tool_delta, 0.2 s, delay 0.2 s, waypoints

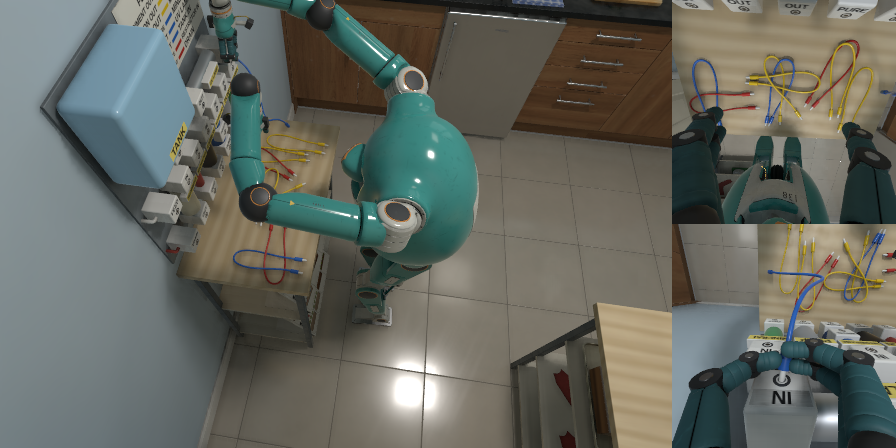R -314 890 1077, 0 100 -1, -4 -1 -100, 2, tips 0 -11 129, 12 5 127, -12 11 133. L -226 994 804, 0 100 0, 15 0 99, 126, tips 0 75 145, 12 -74 147, -12 -74 147. Base. Camera 2109, 0 88 48, 100 0 0

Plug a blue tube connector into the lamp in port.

R499500498500500500498t500507495i500500500m500488493 L500500501 B500499500
